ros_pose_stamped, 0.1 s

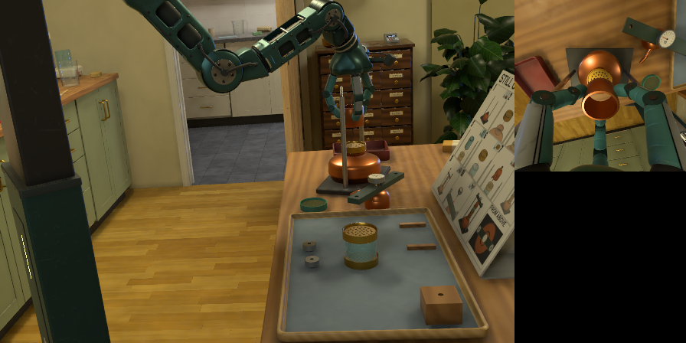R 582 -103 177, 0 0 -100, -99 -10 0, 47, tips 0 -31 152, 28 16 152, -27 16 152. Base. Camera -284 -1184 484, 46 83 -30, 86 -50 -9
pose: {position: {x: 0.5822, y: -0.1035, z: 0.1769}, orientation: {x: 0.743, y: -0.670, z: -0.001, w: 0.002}}
gripper: {position: 0.0467}
thumb: {thumb_x: 0.0000, thumb_y: -0.0314, thumb_z: 0.1517}
index: {index_x: 0.0276, index_y: 0.0159, index_z: 0.1519}
middle: {middle_x: -0.0274, middle_y: 0.0158, middle_z: 0.1519}
base: {forward: 0.0000, left: 0.0000, turn_left: 0.000}

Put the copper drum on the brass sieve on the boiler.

pose: {position: {x: 0.5824, y: -0.1025, z: 0.1498}, orientation: {x: 0.743, y: -0.669, z: 0.001, w: 0.000}}
gripper: {position: 0.0322}
thumb: {thumb_x: 0.0000, thumb_y: -0.0073, thumb_z: 0.1413}
index: {index_x: -0.0044, index_y: -0.0001, index_z: 0.1349}
middle: {middle_x: 0.0048, middle_y: -0.0027, middle_z: 0.1335}
